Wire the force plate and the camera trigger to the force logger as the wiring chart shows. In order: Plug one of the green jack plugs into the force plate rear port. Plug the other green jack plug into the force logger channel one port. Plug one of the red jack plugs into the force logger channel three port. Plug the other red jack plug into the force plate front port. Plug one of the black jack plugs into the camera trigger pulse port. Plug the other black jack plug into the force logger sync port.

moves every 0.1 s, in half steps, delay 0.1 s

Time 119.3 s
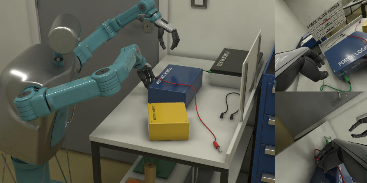C525 R508718728527596489537500593007t516536624i521558625m504557625e466673642 L531685767504599484405509531024t515473624i521434625m504434625e457679817

R513504493
R516504493
R516504493
R519504492
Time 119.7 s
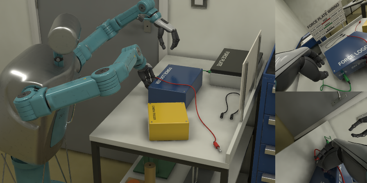C525 R508718728527596489537500593007t517536624i521558625m505556625e466672642 L531685767504599484405509531024t515473624i521434625m504434625e457679817

R520504491
R522506489
R522506489t499523491i499484494m500493497
R522506489t498518494i500487496m500495498
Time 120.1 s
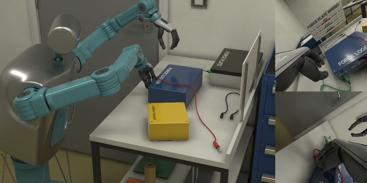C525 R509717728527596489537500593006t519536624i521557625m505556625e466673642 L531685767504599484405509531024t515473624i521434625m504434625e457679817

Rt497513496i500491498m500496499
Rt495509497i500494498m500498499
hold
hold
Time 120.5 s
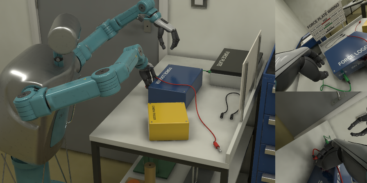C525 R510717727527596489537500593006t521535625i521557626m504555625e466673642 L531685767504599484405509531024t515473624i521434625m504434625e457679817

Rt496509498
hold
hold
R507506495t496507498i499495499m500499500
